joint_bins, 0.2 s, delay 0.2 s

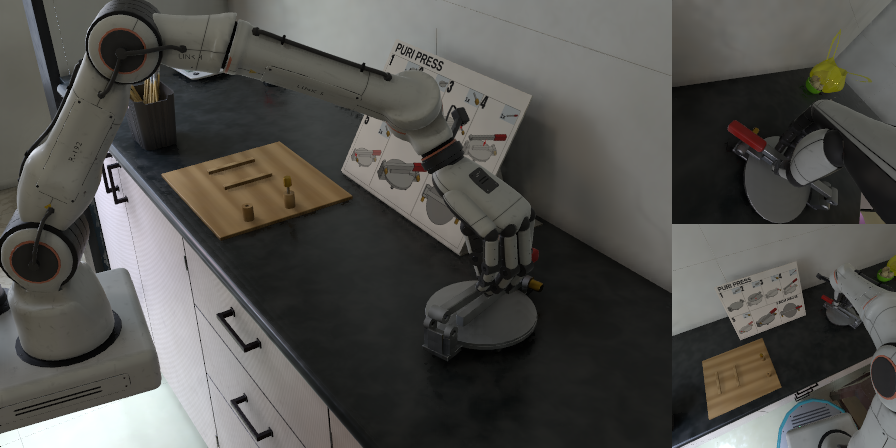R joints 18 25 89 -49 50 51, 696 -277 77, 0 1 -100, 51 -86 0, 11, tips 21 48 177, 29 81 178, 6 79 177, -18 77 172, -40 77 155. Torso joints 425. Base. Camera 107 -1233 798, 29 82 -49, 93 -36 -6

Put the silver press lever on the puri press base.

128 128 128 128 128 128 0 128 128 128 128 128 128 128 128 128 128 128 128 128 128 128 128 128 128 128
